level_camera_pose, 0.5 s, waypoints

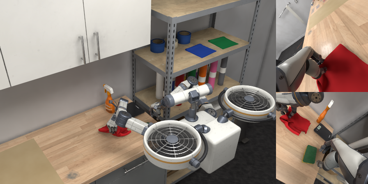R 116 1286 1635, -1 100 1, -65 -1 76, 32, tips 15 23 124, 24 71 125, 6 71 126, -10 40 66, -22 39 59. L -181 1369 1573, 0 100 1, 64 -1 77, 0, tips 15 -28 123, 24 -43 123, 4 -44 124, -10 -43 56, -22 -42 51. Camera 2326, 0 55 83, 100 0 0
R529821659499600501435499576032t500500500i500500500m500500500r500500500l500500500 L455842643500600501564499577000t500500500i500500500m500500500r500500500l500500500

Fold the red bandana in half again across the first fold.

Rr500501500l501500500 L452847640500600501564500577000t502481494i495507496m501507495l501501500
